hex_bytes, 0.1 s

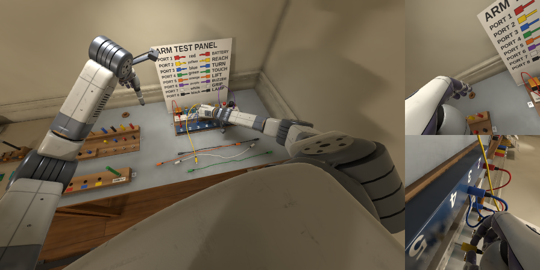R 3 676 631, -13 47 87, -99 0 -15, 1, tips 18 34 106, 19 56 108, 6 45 65, -10 42 58, -22 41 53. L -255 385 446, 0 100 0, 46 0 -89, 96, tips 15 12 123, 21 -106 124, 4 -106 125, -13 -107 122, -28 -104 102. Base. Camera 740, 0 84 54, 100 0 0

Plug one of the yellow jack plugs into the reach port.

8117F6809800800800FFF800800800800800800800800800800800800800800800800800800800800800000800800800800800800800800800800800800800800800800800800
